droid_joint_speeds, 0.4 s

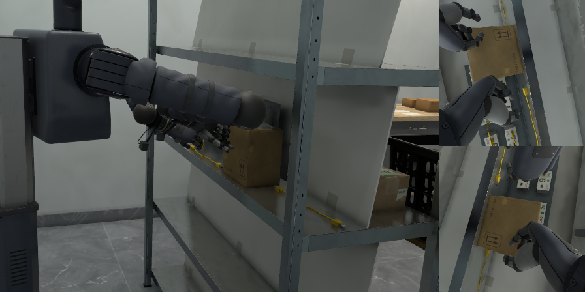R joints 75 28 -98 126 11 -108 39, 498 -122 126, 46 -67 -58, 83 56 1, 13, tips 15 27 125, 15 66 126, 6 43 74, -10 40 66, -22 39 60. L joints 91 31 -124 125 3 -76 46, 520 96 81, 70 42 -58, -52 86 0, 13, tips 15 -28 124, 15 -67 126, 6 -44 74, -10 -40 66, -21 -39 60. Torso joints 755. Base. Camera -427 -1271 453, 60 77 -21, 80 -60 5

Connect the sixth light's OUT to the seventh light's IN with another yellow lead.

[-0.05, 0.09, -0.04, 0.05, -0.05, -0.07, 0.06, 0.87, 0.000, 0.000, 0.000, 0.000, 0.000, 0.000, 0.000, 0.000, 0.000, 0.000, 0.000, 0.000, 0.000, 0.000, 0.000, -0.15, -0.18, 0.03, -0.03, 0.00, -0.31, 0.09, 0.87, 0.000, 0.000, 0.000, 0.000, 0.000, 0.000, 0.000, 0.000, 0.000, 0.000, 0.000, 0.000, 0.000, 0.000, 0.000, -0.001, 0.000, 0.000, 0.000]
